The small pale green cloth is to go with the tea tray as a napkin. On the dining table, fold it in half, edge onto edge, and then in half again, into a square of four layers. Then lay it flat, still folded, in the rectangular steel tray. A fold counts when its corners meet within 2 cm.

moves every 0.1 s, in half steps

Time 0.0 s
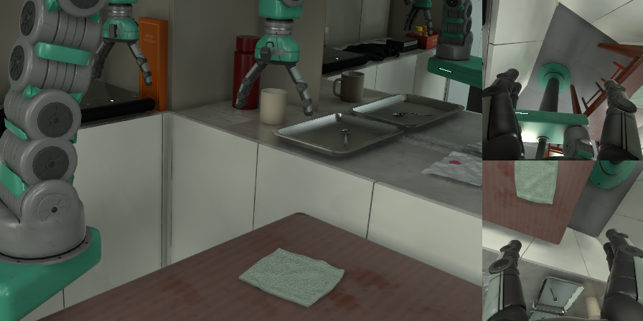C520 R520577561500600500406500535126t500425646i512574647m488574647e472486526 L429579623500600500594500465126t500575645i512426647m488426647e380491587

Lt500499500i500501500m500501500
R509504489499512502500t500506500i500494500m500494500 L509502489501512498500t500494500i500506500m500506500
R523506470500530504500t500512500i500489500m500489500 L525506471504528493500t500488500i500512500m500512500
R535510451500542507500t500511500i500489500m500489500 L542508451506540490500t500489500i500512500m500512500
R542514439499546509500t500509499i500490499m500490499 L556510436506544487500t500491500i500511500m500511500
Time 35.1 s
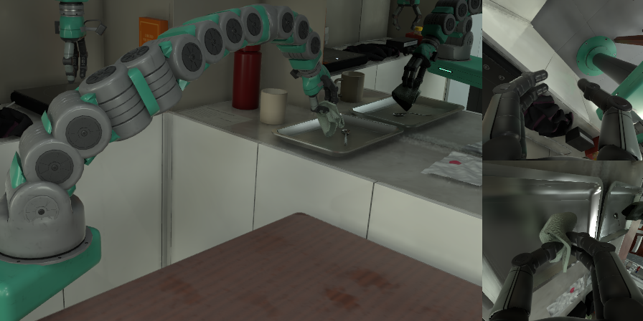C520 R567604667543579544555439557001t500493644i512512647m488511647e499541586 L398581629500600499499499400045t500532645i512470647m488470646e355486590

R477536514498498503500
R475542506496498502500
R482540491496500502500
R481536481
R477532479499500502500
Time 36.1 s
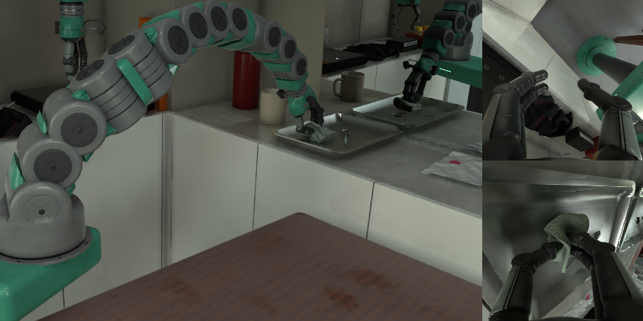C520 R557618662540582542556442559001t500493644i512511647m488511647e491540587 L398581629500600499499499400045t500532645i512470647m488470646e355486590

R498502499
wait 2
Rt500519489m500482491
Rt500511494i500488494m500489494
Rt500495500i500502498m500502498
Rt500483502i500511500m500511500
Rt500481502i500512500m500512500
Rt500483501i500511500m500511500
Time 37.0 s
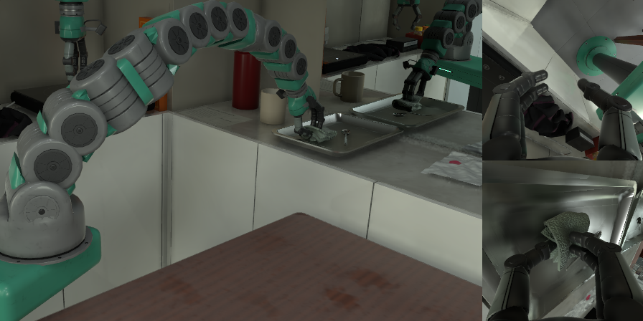C520 R557618662539582541557443559023t500480645i512520647m488520647e491540587 L398581629500600499499499400045t500532645i512470647m488470646e355486590

Rt500494500i500505500m500505500
Ri500501500m500501500
R500498500t500502500
R494492494
R488482488
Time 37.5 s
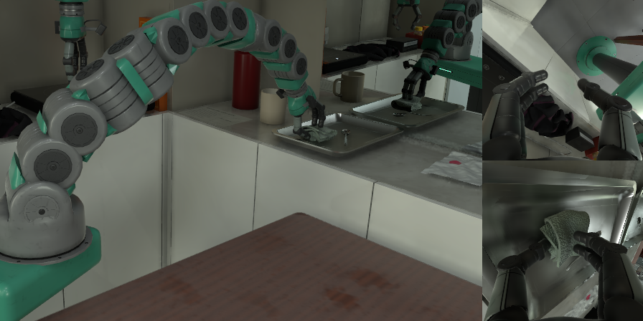C520 R556618661540582542557443559033t500474645i512524646m488524646e491539587 L398581629500600499499499400045t500532645i512470647m488470646e355486590

R483468482
R479452478
R474438473
R469432467
R464430464
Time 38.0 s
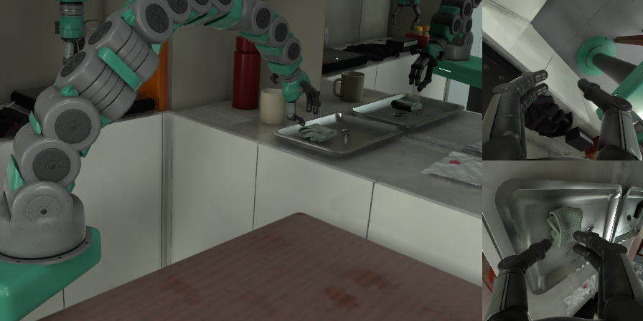C520 R550605654540582542557442559032t500475645i512524646m488524646e481526583 L398581629500600499499499400045t500532645i512470647m488470646e355486590

R460432462
R459438456
R457444455
R457454455
R462464463
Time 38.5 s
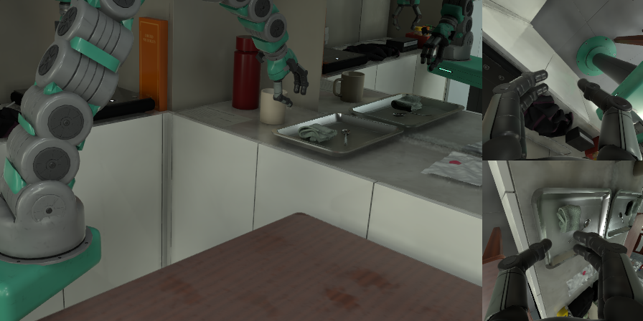C520 R539590643540581543556442559032t500475645i512524646m488524646e467510575 L398581629500600499499499400045t500532645i512470647m488470646e355486590

R471476471
R482486480e474488493
R490490489
hold
hold
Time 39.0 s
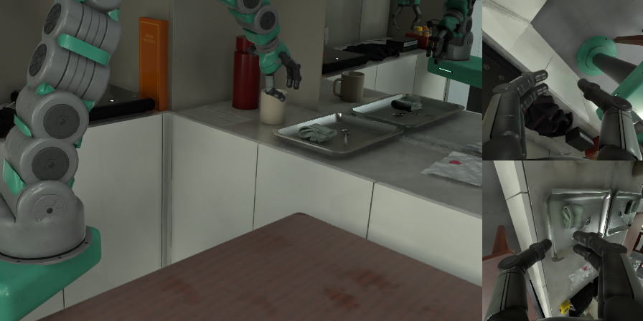C520 R534586638540582542557443559032t500475645i512524646m488524646e461506572 L398581629500600499499499400045t500532645i512470647m488470646e355486590

hold
hold
hold
R501498503
hold
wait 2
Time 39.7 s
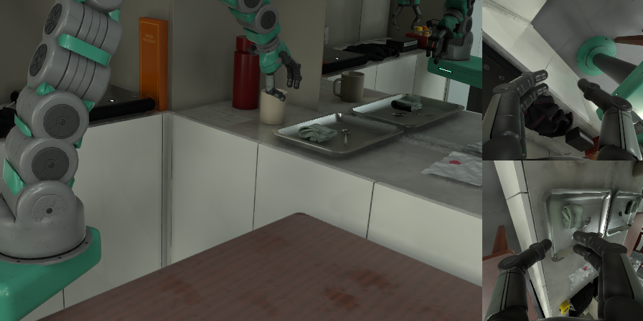C520 R534586639539582541557443559032t500475645i512524646m488524646e461506572 L398581629500600499499499400045t500532645i512470647m488470646e355486590

R515510514t500494500i500506500m500506500
R532524529t500488500i500512500m500512500
R540532534t500487500i500513500m500513500
R540538534
R542538535501500498500t500496500
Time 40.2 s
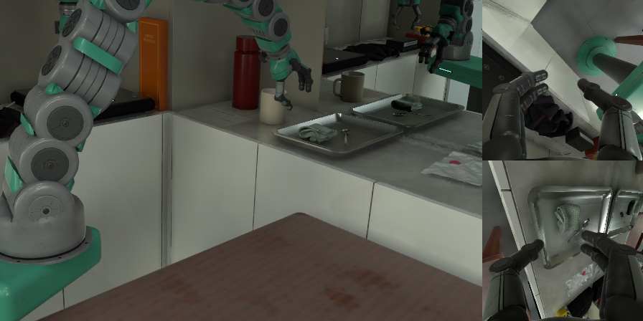C520 R542591645539582541557443559057t500462645i512536646m488536646e470513577 L398581629500600499499499400045t500532645i512470647m488470646e355486590

R542540535
R542542535503500499500
R538542535
R536548534
R533546530504500498500
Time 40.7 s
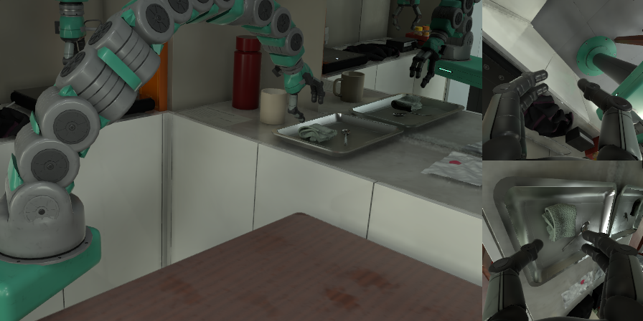C520 R552601655540582541557443559060t500461645i512538646m488538646e483526582 L398581629500600499499499400045t500532645i512470647m488470646e355486590

R526544523
R517532515
R508518507
R502508501
hold
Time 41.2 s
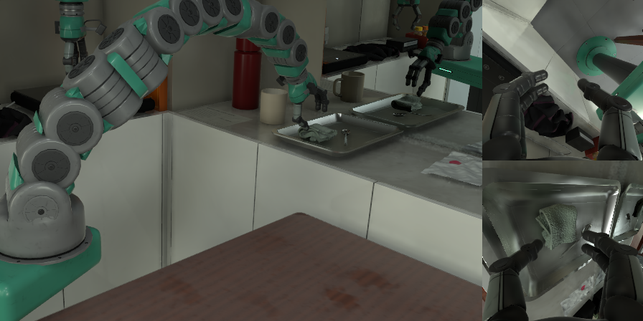C520 R556608658541581542556441558060t500461645i512538646m488538646e488533584 L398581629500600499499499400045t500532645i512470647m488470646e355486590

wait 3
R500502500
hold
R498502499
hold
R500500500
